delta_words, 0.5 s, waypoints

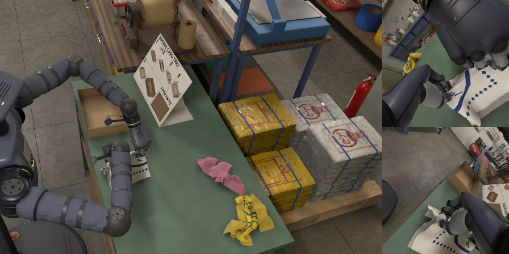R -195 1333 1043, 5 100 2, -50 0 87, 1, tips 16 36 125, 23 54 125, 7 51 127, -10 43 56, -22 42 51. L -84 1334 1108, 7 100 5, -49 -1 87, 0, tips 14 -35 125, 24 -51 125, 6 -50 126, -10 -43 56, -22 -42 51. Base. Camera 2270, 8 72 69, 99 -11 0

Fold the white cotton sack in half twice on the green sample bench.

R up 70 near 20 ccw 25 tipleft 1 close 1t502525490i498492497m498487493r499500500l500500500 L left 35 up 70 away 25 ccw 25 close 1t503474490i496510496m499513493r501500500l501500500
